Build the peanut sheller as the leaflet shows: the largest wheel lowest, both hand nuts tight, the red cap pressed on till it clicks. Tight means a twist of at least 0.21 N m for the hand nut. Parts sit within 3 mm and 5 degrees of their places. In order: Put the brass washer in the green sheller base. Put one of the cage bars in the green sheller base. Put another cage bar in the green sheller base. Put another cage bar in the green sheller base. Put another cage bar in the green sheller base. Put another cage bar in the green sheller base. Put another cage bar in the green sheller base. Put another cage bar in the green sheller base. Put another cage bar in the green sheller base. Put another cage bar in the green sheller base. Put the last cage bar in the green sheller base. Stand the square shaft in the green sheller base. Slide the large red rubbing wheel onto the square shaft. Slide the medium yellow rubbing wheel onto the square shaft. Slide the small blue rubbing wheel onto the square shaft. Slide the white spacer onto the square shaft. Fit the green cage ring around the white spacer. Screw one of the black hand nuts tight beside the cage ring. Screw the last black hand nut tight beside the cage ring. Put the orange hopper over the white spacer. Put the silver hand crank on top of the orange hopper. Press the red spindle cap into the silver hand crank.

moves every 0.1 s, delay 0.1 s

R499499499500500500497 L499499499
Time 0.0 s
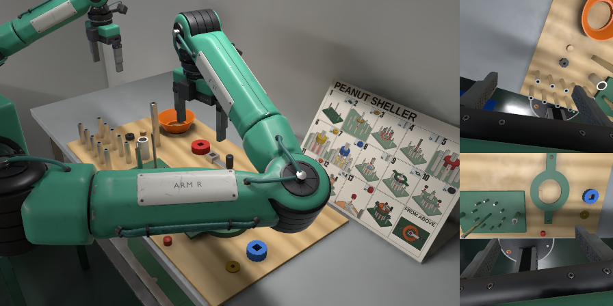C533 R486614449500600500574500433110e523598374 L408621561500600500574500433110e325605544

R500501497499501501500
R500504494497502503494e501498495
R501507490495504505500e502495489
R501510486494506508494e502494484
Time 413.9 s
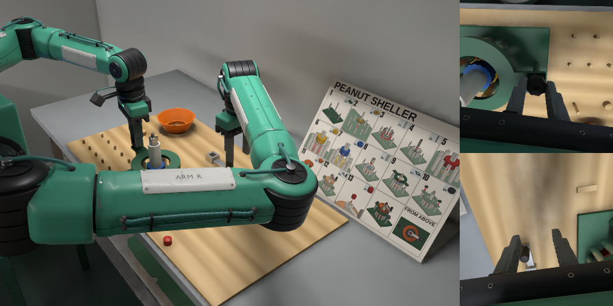C533 R507648475500600500424500435045e521605384 L440649494500600500451500587027e360594541

L499499500500536500500
L499499500500522499500
hold
L499499499500501500500
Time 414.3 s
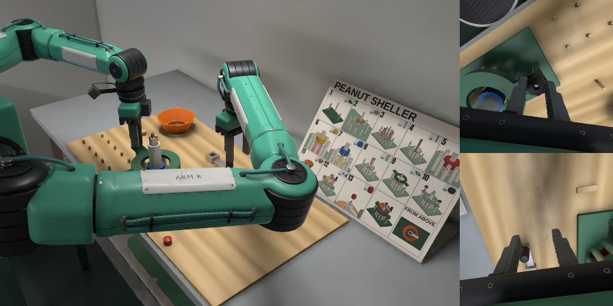C533 R507648475500600500424500435045e521605384 L440649494500600500506500600027e359595541

hold
L499499500500500500515
hold
hold
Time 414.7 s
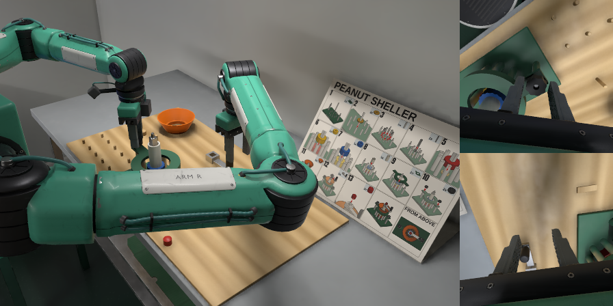C533 R507648475500600500424500435045e521605384 L440649494500600500507500600042e359595541

hold
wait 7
L499499499500497500500
L499499499500486500500
L499500499500475500500
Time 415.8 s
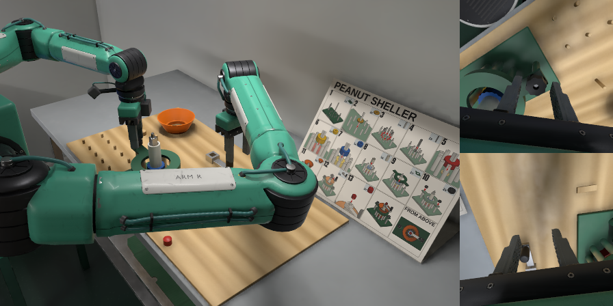C533 R507648475500600500424500435045e521605384 L440649494500600499505501600042e359595541

L499500499500470500500
L499499499500469500500
L499499499500469500500
L499499500500469500500
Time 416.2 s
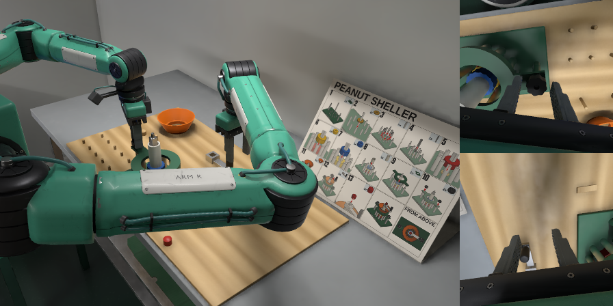C533 R507648475500600500424500435045e521605384 L440649494500600499459501591042e359595541

L499499500500469500500
L499499500500469500500
L498500499501469500500
L499499499501469500500
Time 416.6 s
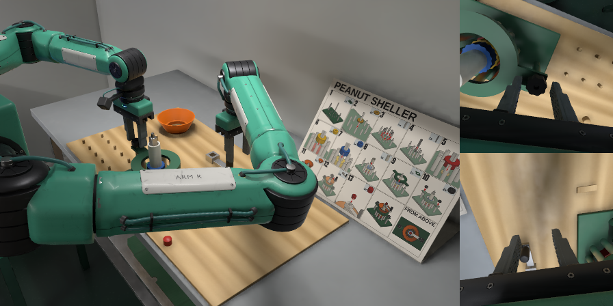C533 R507648475500600500424500435045e521605384 L440649494500600499422501563042e359596541

L499499499500469500500
L499499499500469499500
L499499500500469500500
L499499500500469500500
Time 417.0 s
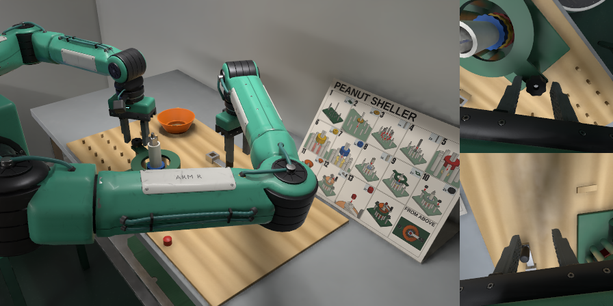C533 R507648475500600500424500435045e521605384 L439649494501600500402501521042e359597541

L500500499500469500500
L499500499500469500500
L499499500500469500500
L499499500500469500500
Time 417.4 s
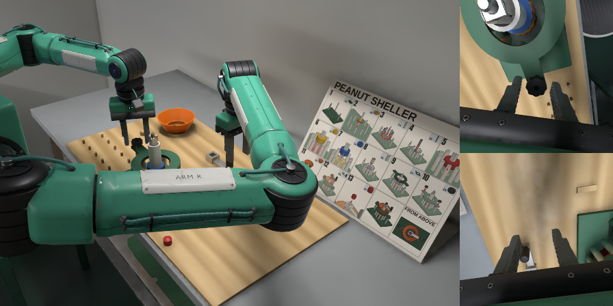C533 R507648475500600500424500435045e521605384 L440649494500600500403500475042e359598541

L499499499500469500500
L499499499500469500500
L499499499500469500500
L499499500500469500500
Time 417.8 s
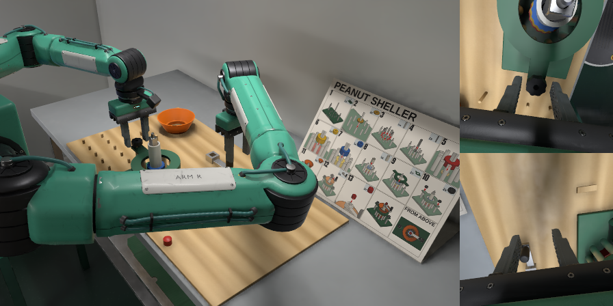C533 R507648475500600500424500435045e521605384 L439649494500600500425500434042e359599541

L499499500500469500500
L499499499500469500500
L499500499500469500500
L499500499500469500500
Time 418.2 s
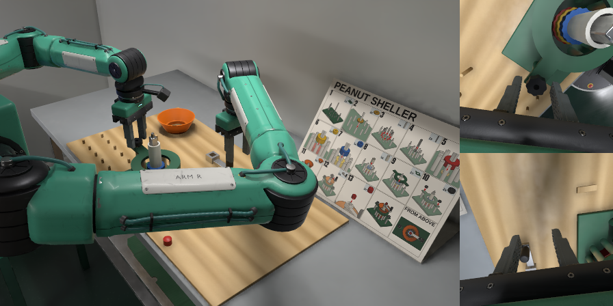C533 R507648475500600500424500435045e521605384 L439649494500600500462500407042e360601541

L499499500500472500500
L499499500500484500500
L499499500500495500500
hold
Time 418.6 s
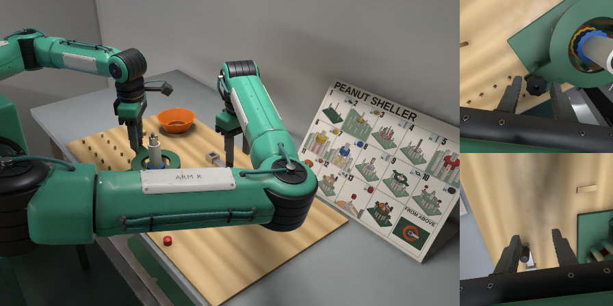C533 R507648475500600500424500435045e521605384 L439649494500600500493500400042e360602540

L499499499
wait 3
L499499499500500499496
hold
hold
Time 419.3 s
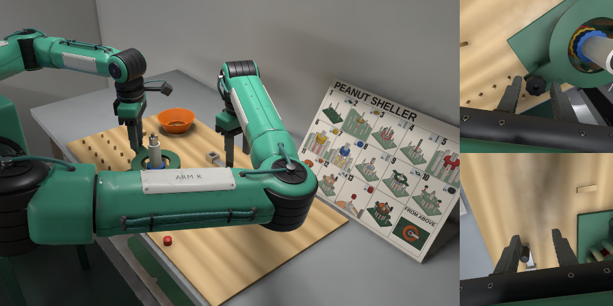C533 R507648475500600500424500435045e521605384 L439649493500600500493500400038e360602540

L499499500500500500496
hold
L499499500500500500496
hold
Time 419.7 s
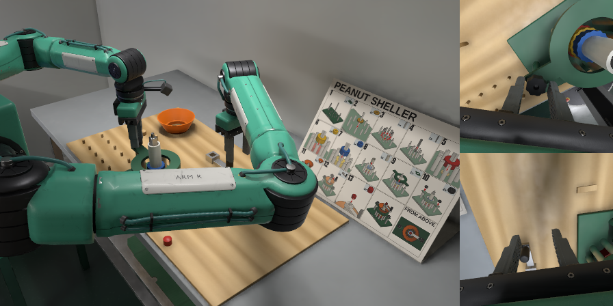C533 R507648475500600500424500435045e521605384 L439649494500600500493500400034e359602540

L499499499500500500496
hold
L499499499500500500496
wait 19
L499499499500504500500
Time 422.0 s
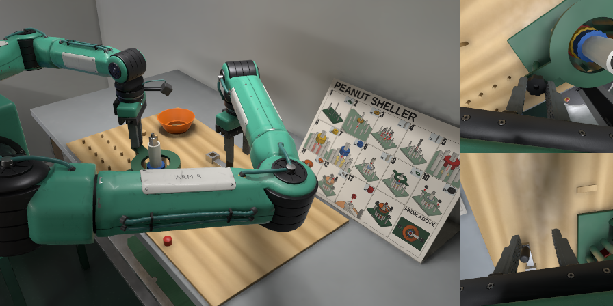C533 R507648475500600500424500435045e521605384 L439649494500600500493500400027e359602541

L499499499500518500500
L499499499500532500500
L499499499500539500500
L499499500500540500500
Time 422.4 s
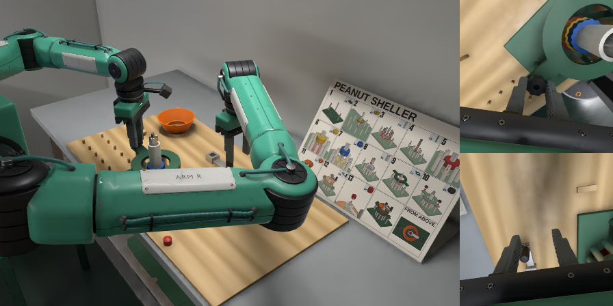C533 R507648475500600500424500435045e521605384 L439649494500600500469500405027e359602540

L499499500500540500500
L499499500501540500500
L499499500501540500500
L499499499500540500500
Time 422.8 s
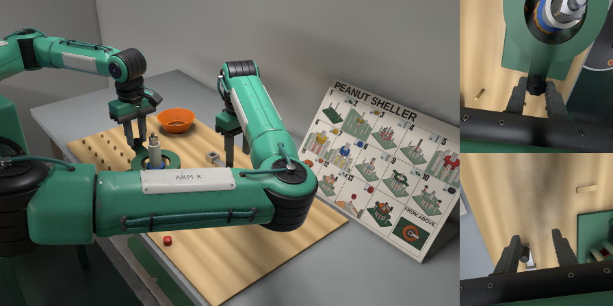C533 R507648475500600500424500435045e521605384 L439649494500600500421500439027e359602540

L499499499500540500500
L499499499500540500500
L499499499500540500500
L499499499500540499500
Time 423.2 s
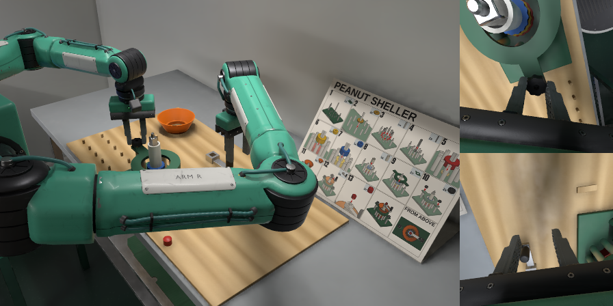C533 R507648475500600500424500435045e521605384 L440649494500600500400500494027e360601540

L499499499500540499500
L499499499500540500500
L499499499500540500500
L499499499500540500500
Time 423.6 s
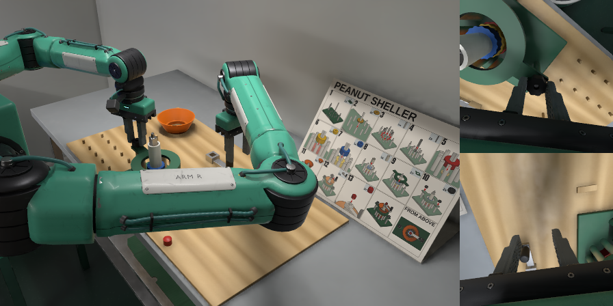C533 R507648475500600500424500435045e521605384 L440649494500600500414500552027e360601540

L499499499500540500500
L499499499500540500500
L499499499500540500500
L499499500500540500500
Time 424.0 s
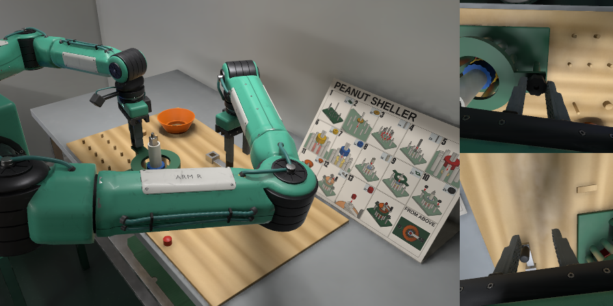C533 R507648475500600500424500435045e521605384 L440649494500600500458500591027e360601540

L499499500500537500500
L499499500500522500500
hold
hold
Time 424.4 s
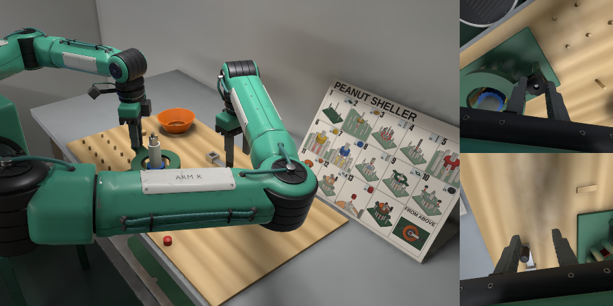C533 R507648475500600500424500435045e521605384 L440649494500600499506501600027e360601540

L499499500500500500515
hold
hold
hold
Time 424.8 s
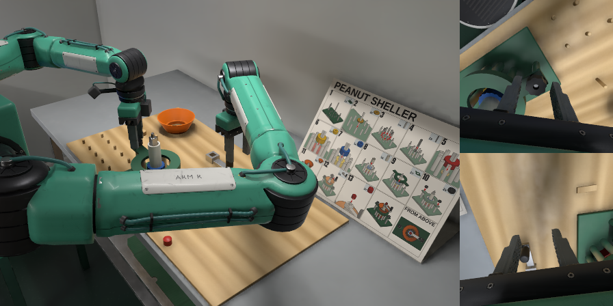C533 R507648475500600500424500435045e521605384 L440649494500600499507501600042e360601540

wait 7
L499499499500497500500
L499499499500486500500
L499500499500475500500
L499500499500470500500
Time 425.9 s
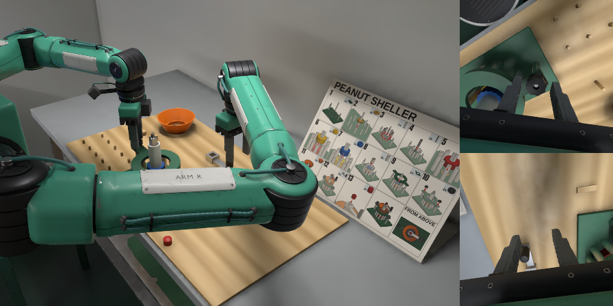C533 R507648475500600500424500435045e521605384 L440649494500600499498501600042e360601540

L499499499500469500500
L499499499500469500500
L499499499500469500500
L499499500500469500500
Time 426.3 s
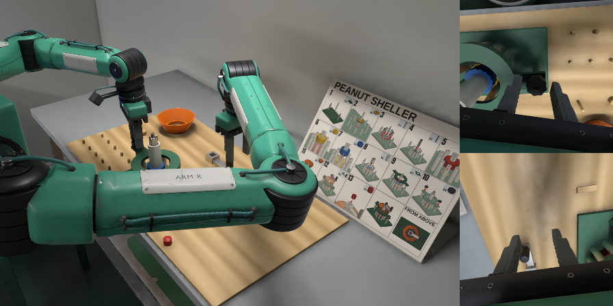C533 R507648475500600500424500435045e521605384 L440649494500600499454501589042e360603540

L499499500500469500500
L499500500501469500500
L499500499501469500500
L499499499500469500500
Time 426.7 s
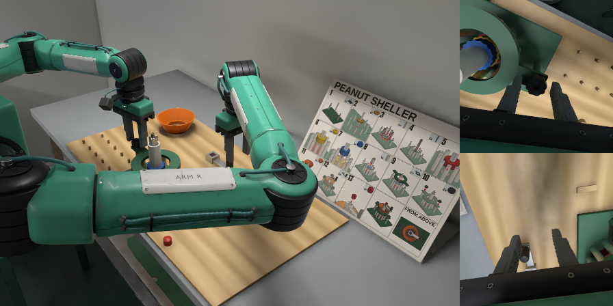C533 R507648475500600500424500435045e521605384 L440649494500600499419500558042e360604540

L499499500500469500500
L499499500500469500500
L499499499500469500500
L499499499500469500500
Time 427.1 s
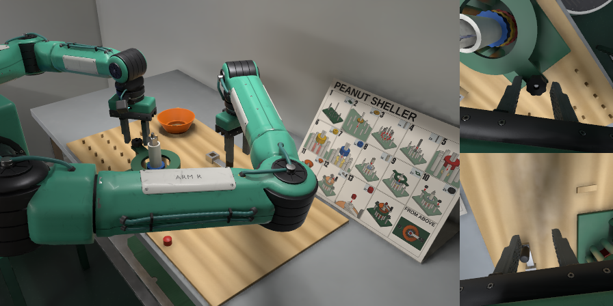C533 R507648475500600500424500435045e521605384 L440649494500600500401500516042e360605540

L499499499500469500500
L499499500500469500500
L499499500500469500500
L499500500500469500500
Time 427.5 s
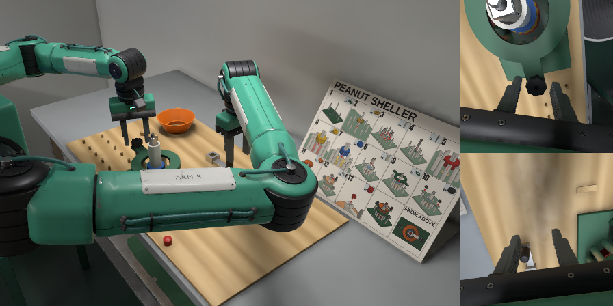C533 R507648475500600500424500435045e521605384 L440649494500600500405500469042e360607540

L499500499500469500500
L499499499500469500500
L499499499500469500500
L499499499500469500500
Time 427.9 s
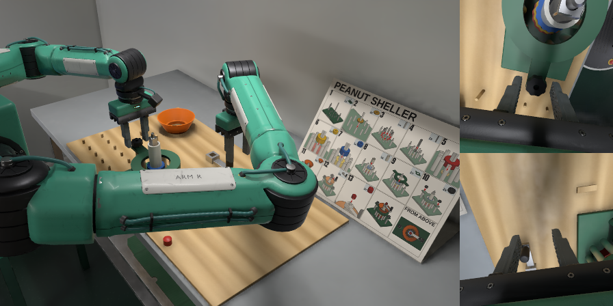C533 R507648475500600500424500435045e521605384 L439649494500600500429500430042e360608540

L499499500500469500500
L499499500500469500500
L499499500500469500500
L499499499500472500500
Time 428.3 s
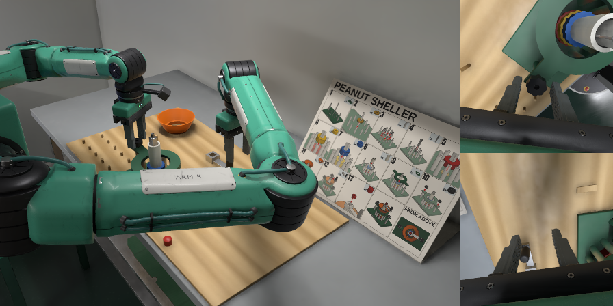C533 R507648475500600500424500435045e521605384 L439649494500600500468500405042e360610539

L499499499500484500500
L499500499500495500500
hold
hold
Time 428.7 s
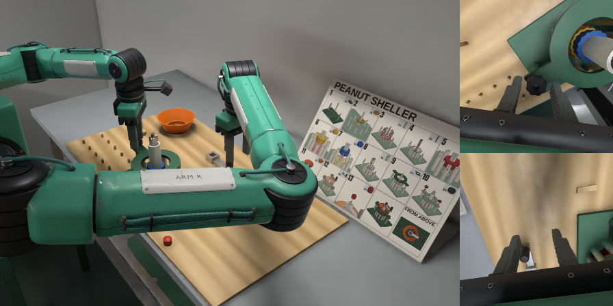C533 R507648475500600500424500435045e521605384 L439649494500600500494500400042e360611539

hold
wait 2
L499499500500500500496
hold
L499499499501500500496
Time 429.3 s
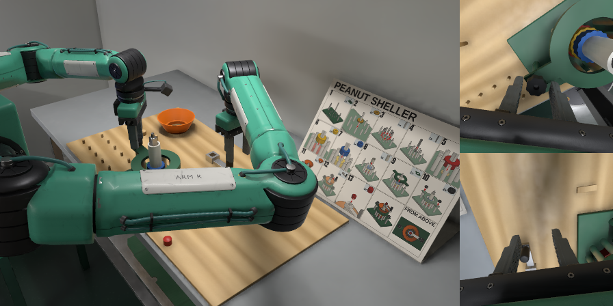C533 R507648475500600500424500435045e521605384 L439649494500600500494500400038e360611539

L499499499
L499499499500500499496
hold
L499499500500500500496
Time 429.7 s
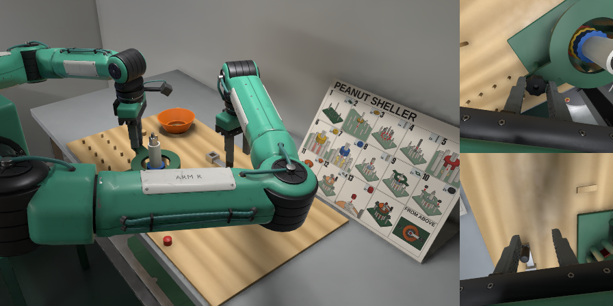C533 R507648475500600500424500435045e521605384 L439649494501600501494501400031e360611539

hold
L499499499500500500496
hold
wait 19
L499499499500504500500
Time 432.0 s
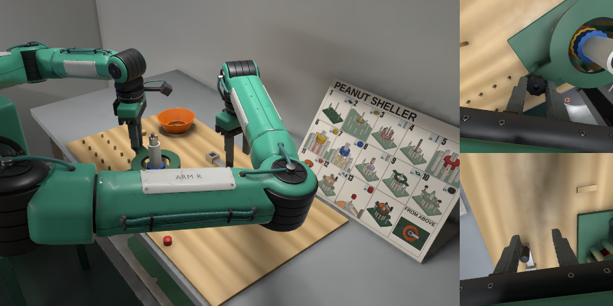C533 R507648475500600500424500435045e521605384 L439649494500600501494501400027e360611539

L499499499500518500500
L499499499500532500500
L499499500500539500500
L499499500500540500500
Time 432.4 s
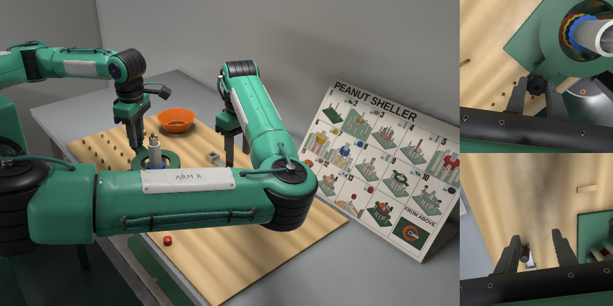C533 R507648475500600500424500435045e521605384 L439649494501600500462501408027e360610539

L499499500500540500500
L499499500500540500500
L499499499500540500500
L499499499500540500500
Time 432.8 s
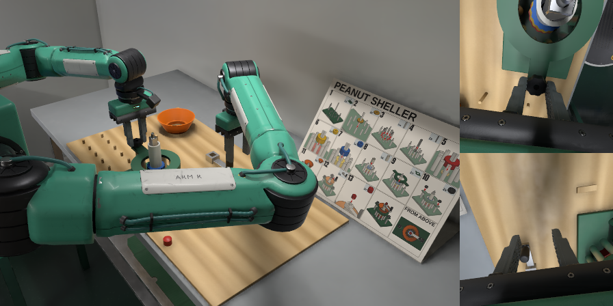C533 R507648475500600500424500435045e521605384 L439649494501600500416500445027e360609539

L499499499500540500500
L499499499500540500500
L499499499500540500500
L499499499500540500500
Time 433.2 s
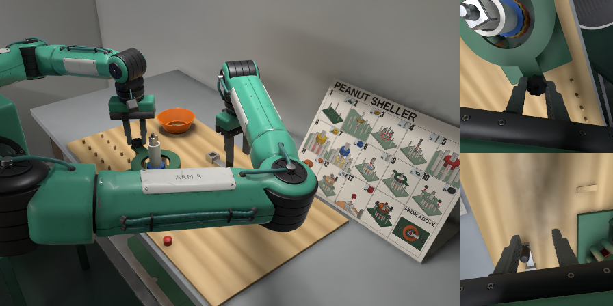C533 R507648475500600500424500435045e521605384 L440649494500600500400500502027e360608540

L499499499500540500500
L499499499500540500500
L499499499500540500500
L499499499500540500500
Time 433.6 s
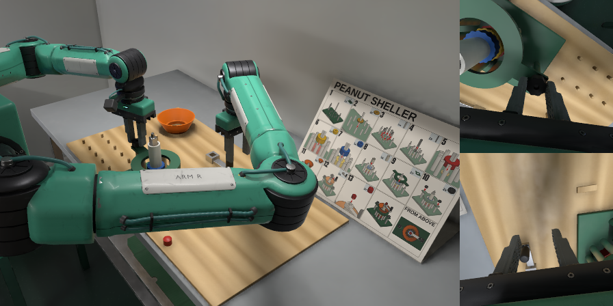C533 R507648475500600500424500435045e521605384 L440650494500600499418500558027e360607540

L499499500500540500500
L499499500500540500500
L499499500500540500500
L499499499500540500500
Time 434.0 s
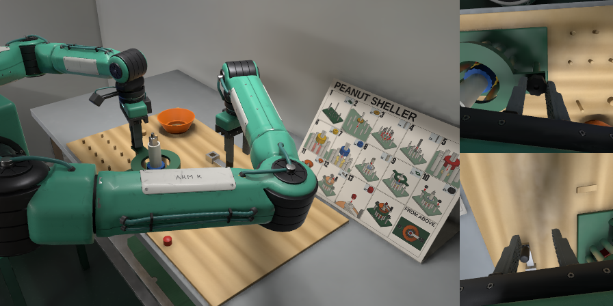C533 R507648475500600500424500435045e521605384 L440650494500600499465501594027e360607540

L499499499500536499500
L499499499500522500500
L499499500500508500500
hold
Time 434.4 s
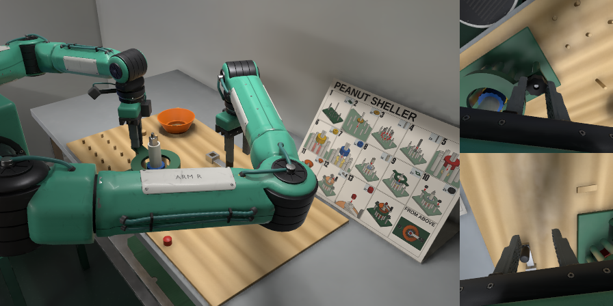C533 R507648475500600500424500435045e521605384 L440650494500600500506501600027e360606540

hold
L499499500500500500515
hold
hold
hold
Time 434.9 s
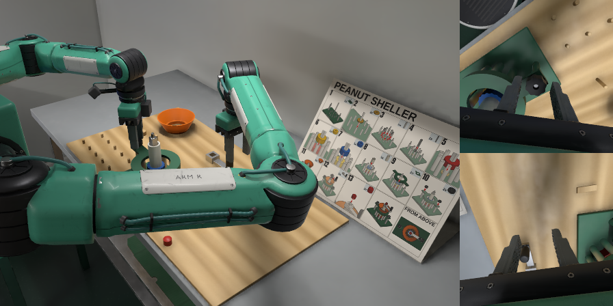C533 R507648475500600500424500435045e521605384 L440650494500600499507501600042e360606540

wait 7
L499499499500497500500
L499499499500486500500
L499500499500475500500
L499500499500470500500
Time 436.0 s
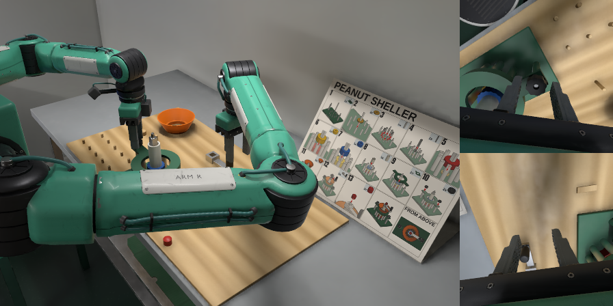C533 R507648475500600500424500435045e521605384 L440649494500600499498501600042e360606540

L499499499500469500500
L499499499500469500500
L499499499500469500500
L499499500500469500500
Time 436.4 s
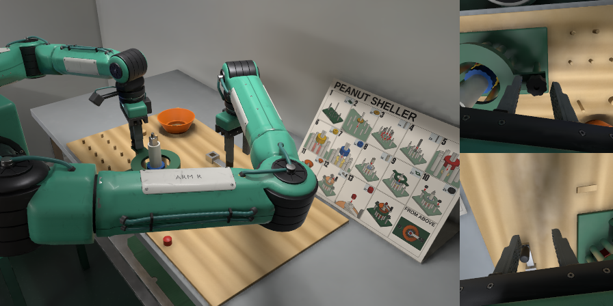C533 R507648475500600500424500435045e521605384 L440650494500600499454501589042e360608540

L499499500501469500500
L499499500501469500500
L499499499500469500500
L499499499500469500500
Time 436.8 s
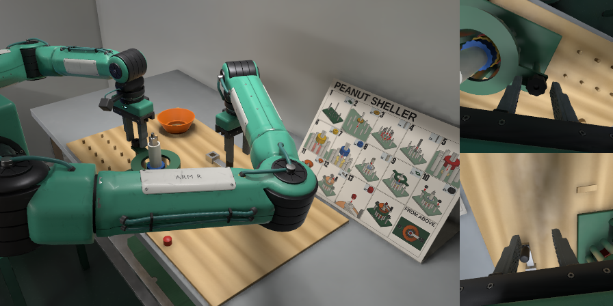C533 R507648475500600500424500435045e521605384 L440650494500600500422500563042e360609539

L499500500500469500500
L499500500500469500500
L499499500500469500500
L499499499500469499500
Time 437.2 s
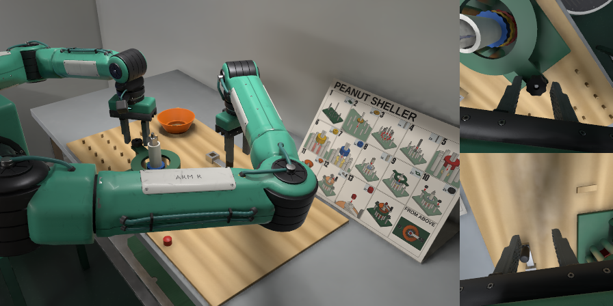C533 R507648475500600500424500435045e521605384 L440650494500600499401500516042e360611539

L499499499500469499500
L499499499500469500500
L499499499500469500500
L499499500500469500500
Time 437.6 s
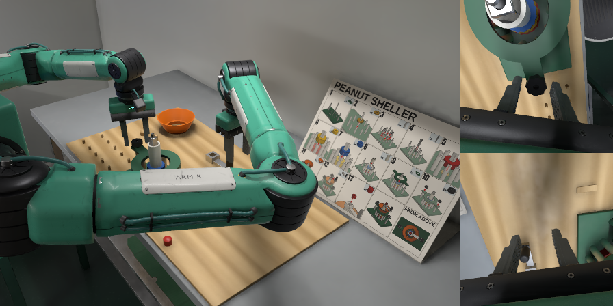C533 R507648475500600500424500435045e521605384 L439650494501600500403501475042e360613539

L499499500500469500500
L499500499500469500500
L499500499500469500500
L499499499500469500500
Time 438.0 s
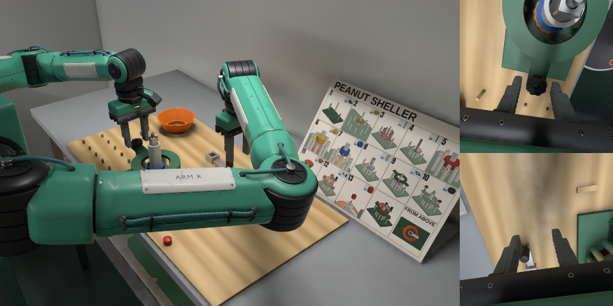C533 R507648475500600500424500435045e521605384 L439650494501600500429501430042e360615538

L500499500500469500500
L499499500500470500500
L499499500500469500500
L499499499500472500500
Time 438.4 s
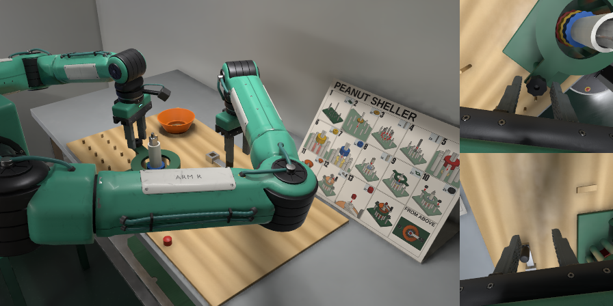C533 R507648475500600500424500435045e521605384 L439650494501600501467501406042e360617538

L499499499500483500500
hold
hold
hold
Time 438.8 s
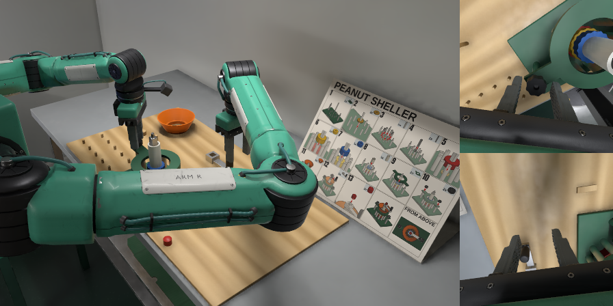C533 R507648475500600500424500435045e521605384 L439649494501600501494501400042e361618537

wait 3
L499500499500500500496
hold
hold
L499499500500500500496
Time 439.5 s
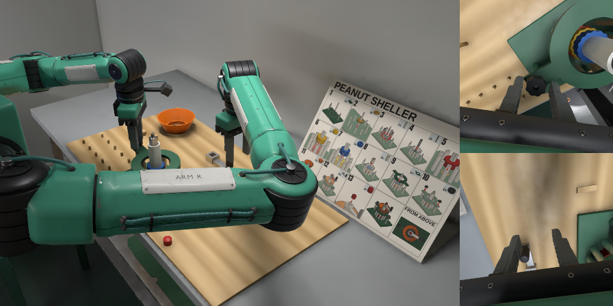C533 R507648475500600500424500435045e521605384 L439650494500600501493501400038e361618537

hold
L499499500500500500496
hold
L499499499500500500496
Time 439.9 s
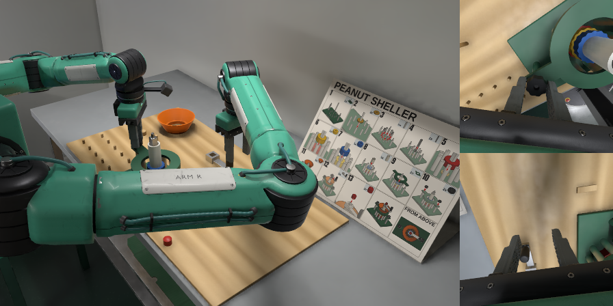C533 R507648475500600500424500435045e521605384 L439650494500600501493501400030e361618537

hold
L499499500500500500496
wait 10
L499499499
hold
hold
hold
hold
hold
hold
hold
hold
L499499499500504500500
